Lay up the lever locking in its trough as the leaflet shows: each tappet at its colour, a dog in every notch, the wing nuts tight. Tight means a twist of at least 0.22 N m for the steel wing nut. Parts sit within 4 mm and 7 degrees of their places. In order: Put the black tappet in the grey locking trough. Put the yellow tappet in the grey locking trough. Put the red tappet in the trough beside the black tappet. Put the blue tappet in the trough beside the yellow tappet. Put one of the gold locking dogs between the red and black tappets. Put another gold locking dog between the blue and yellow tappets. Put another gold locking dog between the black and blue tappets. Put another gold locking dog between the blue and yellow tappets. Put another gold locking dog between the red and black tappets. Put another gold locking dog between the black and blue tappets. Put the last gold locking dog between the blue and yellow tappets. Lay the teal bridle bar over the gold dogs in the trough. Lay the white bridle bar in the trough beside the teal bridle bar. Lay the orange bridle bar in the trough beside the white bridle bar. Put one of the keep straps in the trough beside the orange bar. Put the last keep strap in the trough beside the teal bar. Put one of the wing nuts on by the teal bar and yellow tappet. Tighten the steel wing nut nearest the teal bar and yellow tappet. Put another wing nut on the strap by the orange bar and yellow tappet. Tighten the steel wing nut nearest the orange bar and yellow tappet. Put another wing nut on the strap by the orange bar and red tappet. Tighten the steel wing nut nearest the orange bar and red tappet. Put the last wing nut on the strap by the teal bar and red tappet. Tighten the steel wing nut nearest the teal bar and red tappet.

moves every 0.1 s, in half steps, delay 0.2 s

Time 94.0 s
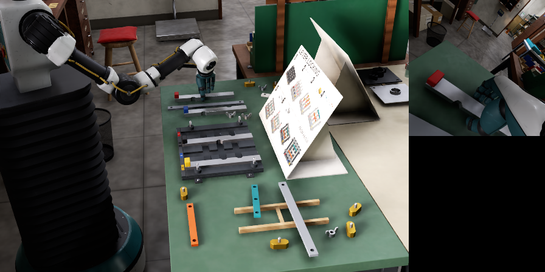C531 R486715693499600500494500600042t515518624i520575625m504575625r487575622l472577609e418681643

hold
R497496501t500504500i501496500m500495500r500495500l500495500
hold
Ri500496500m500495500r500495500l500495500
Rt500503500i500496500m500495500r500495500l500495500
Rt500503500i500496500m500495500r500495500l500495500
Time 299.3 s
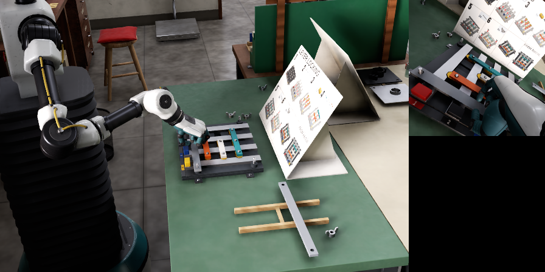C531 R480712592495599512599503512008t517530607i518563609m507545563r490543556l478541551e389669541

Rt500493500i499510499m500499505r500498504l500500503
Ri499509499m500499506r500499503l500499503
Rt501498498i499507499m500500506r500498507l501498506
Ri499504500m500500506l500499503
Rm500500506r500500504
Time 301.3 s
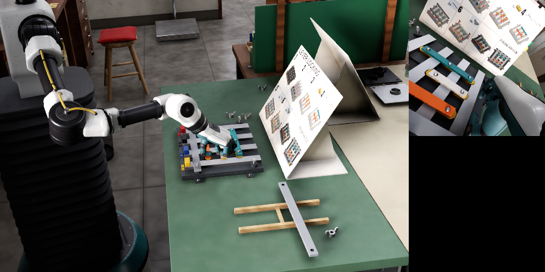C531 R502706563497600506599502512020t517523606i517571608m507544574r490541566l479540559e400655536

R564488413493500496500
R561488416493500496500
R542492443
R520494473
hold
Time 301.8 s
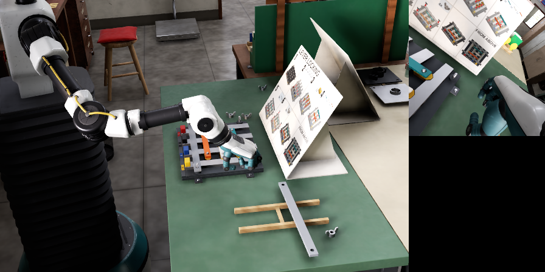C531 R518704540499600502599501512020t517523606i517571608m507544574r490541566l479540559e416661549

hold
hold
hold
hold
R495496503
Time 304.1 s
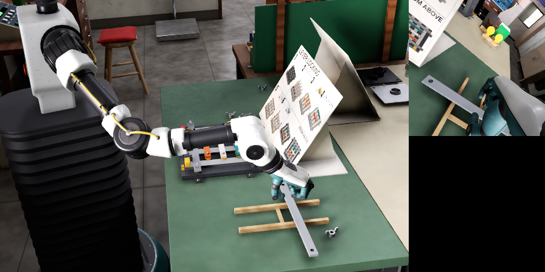C531 R549705505500600500599500512020t517523606i517571608m507544574r490541566l479540559e446660521

hold
hold
hold
hold
hold
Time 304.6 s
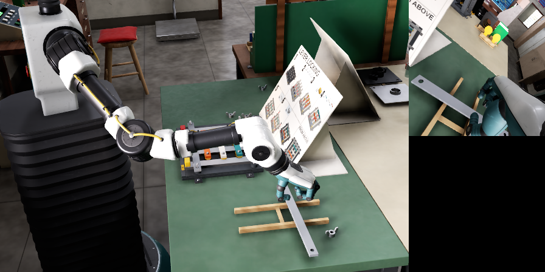C531 R550703503500600500599500512020t517523606i517571608m507544574r490541566l479540559e449660518

hold
hold
hold
hold
R496498501
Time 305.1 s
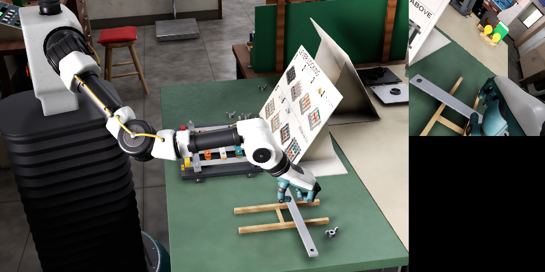C531 R551704502500600500599500512020t517523606i517571608m507544574r490541566l479540559e449660518

R496510501
R496526499
R494546499
R494554499500498498500
R494548501
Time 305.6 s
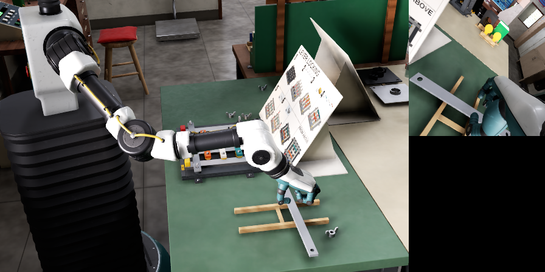C531 R551706502500600500599500512020t517523606i517571608m507544574r490541566l479540559e449661519

R496532501
R496514501
R496504499
hold
hold
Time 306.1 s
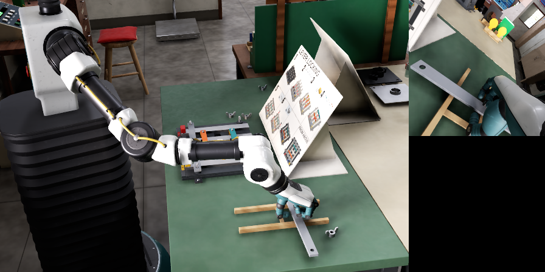C531 R551717502500600500599500513020t517523606i517571608m507544574r490541566l479540559e450664522

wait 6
Rt500504500i501495500
hold
hold
R496494501t500503500i500495500
Ri500495500
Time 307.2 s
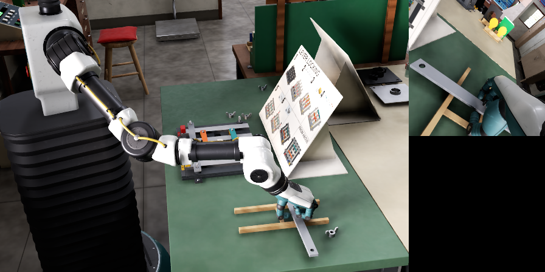C531 R551717502500600500599500513015t517525606i517567608m507544574r490541566l479540559e450664522

Rt500498500i500499500
Rt500501499i501497498m500500499r500500499l500500499
Rt501508497i502491495m500500497r500500497l500500498
Rt502516494i503485491l500500497
Ri503486492m500500497r500500497
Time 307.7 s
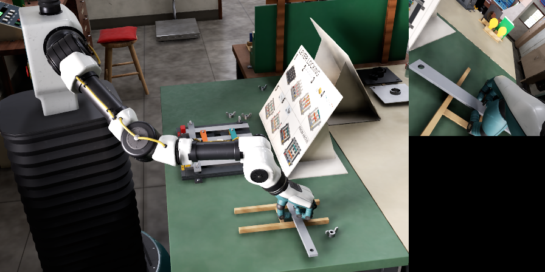C531 R551717502500600500599500513012t517527606i518564608m507544574r490541566l479540559e450663522

Rt502517493i503483491m500500497r500500497l501501498
Rm500500497l501501498
Rt501517492i501482490m500500497r500500497l501501498
Rm500500497l500500498
Rm500500497r500501497l500500498
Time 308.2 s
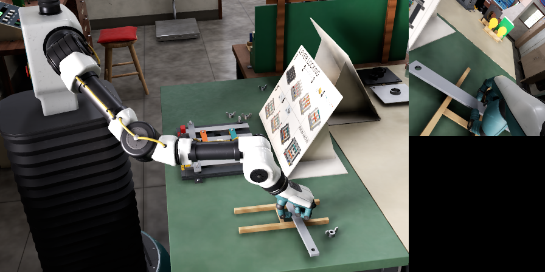C531 R550717501500600500599500513008t518530606i519562608m507544569r490541562l479540555e450663522

hold
R496494501m500500497r500501497l500501498
R496490501
R495484503
R495474505m500501499r500501499l500501499
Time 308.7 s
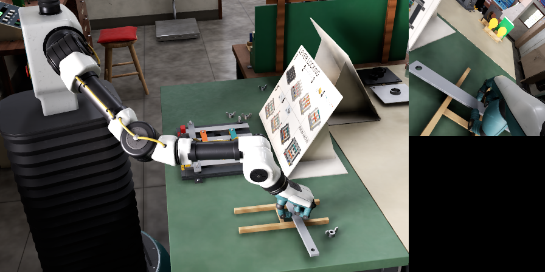C531 R550717501500600500599500513008t518530607i519562608m507544564r490542558l478541552e450663522

R492452519
R486438538
R481444566
R475464585
R472482600
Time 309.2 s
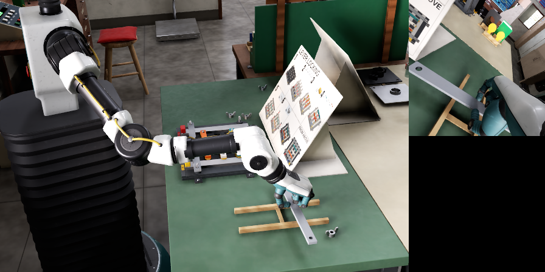C531 R549709506501600500599499513009t518530607i519562608m507545563r490542556l478542551e447663518

R469490604
R467494604
R468494602
R468492602
R470494600500502500500
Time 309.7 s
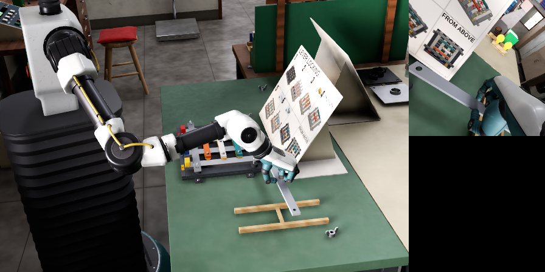C531 R542707532501600500599499513009t518530607i519562608m507545563r490542556l478542551e438670518

R470494602
R471494602
R470492600
R470492600
R470490600
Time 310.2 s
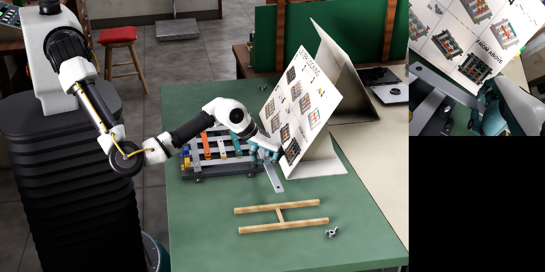C531 R536707554501600500599499512009t518530607i519562608m507545563r490542556l478542551e437681529

R470490602500500502500
R470488602
R470484602t502517490r499501499
R470484600500500500500
R471484596
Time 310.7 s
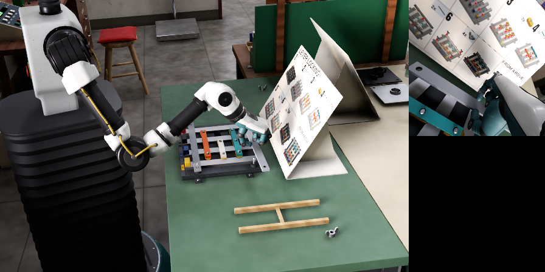C531 R528705580500600500599500512009t518530607i519562608m507545563r490543556l478542551e435694560

R476488579
R483490556
R490492529
R493492513
hold
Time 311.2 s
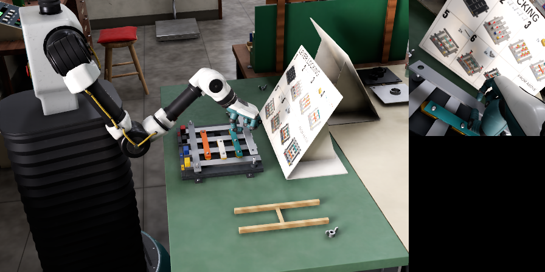C531 R524704597500600500599500512009t519530607i519562608m507545563r489543556l478542551e432695581

hold
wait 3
R500496502500502500500
hold
hold
hold
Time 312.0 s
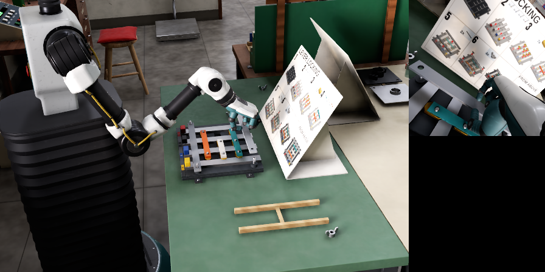C531 R523704597500600500599500511009t519530607i519562608m507545563r489543556l478542551e432695581

R498494500
R500492498500498500500
R505492497500496502500
R504496499
R500502500
R496508501
